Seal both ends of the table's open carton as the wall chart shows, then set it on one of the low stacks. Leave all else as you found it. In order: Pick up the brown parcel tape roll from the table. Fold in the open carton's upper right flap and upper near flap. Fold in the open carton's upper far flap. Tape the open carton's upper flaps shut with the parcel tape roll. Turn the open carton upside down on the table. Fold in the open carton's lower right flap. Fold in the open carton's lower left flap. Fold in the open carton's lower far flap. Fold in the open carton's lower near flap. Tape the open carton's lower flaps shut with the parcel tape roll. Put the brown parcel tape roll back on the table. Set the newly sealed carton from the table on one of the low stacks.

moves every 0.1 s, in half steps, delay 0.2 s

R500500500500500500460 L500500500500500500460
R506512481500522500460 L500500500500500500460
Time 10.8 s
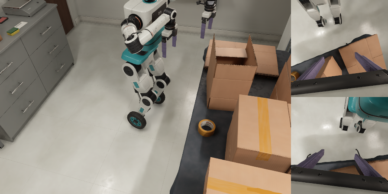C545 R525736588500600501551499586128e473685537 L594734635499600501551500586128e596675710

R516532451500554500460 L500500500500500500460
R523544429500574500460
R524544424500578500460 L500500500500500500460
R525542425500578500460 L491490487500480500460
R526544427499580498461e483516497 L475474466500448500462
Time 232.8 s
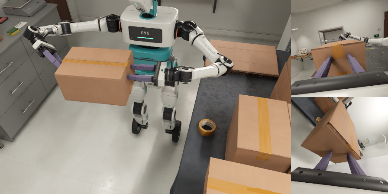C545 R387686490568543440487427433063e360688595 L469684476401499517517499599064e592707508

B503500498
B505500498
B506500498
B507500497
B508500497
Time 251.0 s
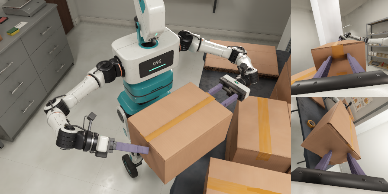C545 R491686369590543509540427445063e396688419 L557684419420499439439499580064e617707533

B504500517
B504500516
B504500516
B504500516
B504500515
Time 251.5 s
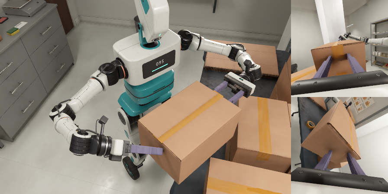C545 R502686367589543515544427448063e405688412 L565684422425499434434499575064e618707539

B504500514
B503501512
B502501511
B502500509
B502499508
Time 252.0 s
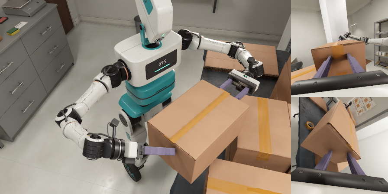C545 R512686367588543520547427450063e412688407 L571684425428499430430499572064e618707545

B502500506
B501500504
hold
hold
B501500502
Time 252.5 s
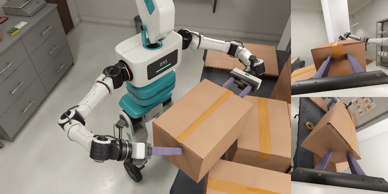C545 R516686367588543522548427452063e414688404 L574684427430499429429499570064e618707547

B501500505
L481502487 B502500507
B502500508
B502500509
B503500511
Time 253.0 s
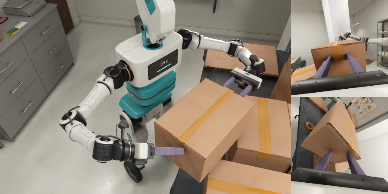C545 R519686367587543523548427452063e417688402 L576684427431499428428499569064e618707549

B503500513
B503500514
B504500515
B504500516
B504500517
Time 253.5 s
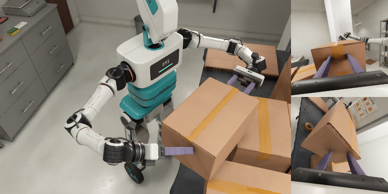C545 R527686367586543527551427455063e424688398 L581684431435499424424499565064e618707554

B504500517
B504500517
B504500516
B504500516
B504500516
